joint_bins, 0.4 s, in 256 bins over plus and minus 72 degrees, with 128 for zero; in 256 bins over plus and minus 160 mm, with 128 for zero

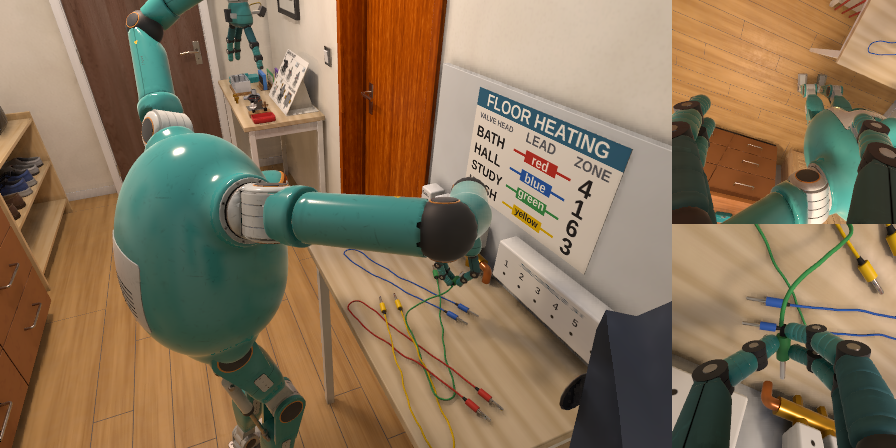R joints 80 92 -85 109 97 -71 -75, 400 -404 110, 1 0 -100, -30 95 0, 5, tips 0 -13 145, 12 9 146, -12 11 147. L joints 164 85 -114 95 -45 115 -48, 300 310 518, 0 0 -100, 0 -100 0, 126, tips 0 75 145, 12 -74 147, -12 -74 147. Torso joints 486. Base. Camera -294 -835 786, 51 66 -55, 78 -63 -3

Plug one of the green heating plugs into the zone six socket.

119 143 128 117 135 133 117 0 128 128 128 128 128 128 128 128 128 128 128 128 128 128 128 128 255 128 128 128 128 128 128 128 128 128 128 128 128 128
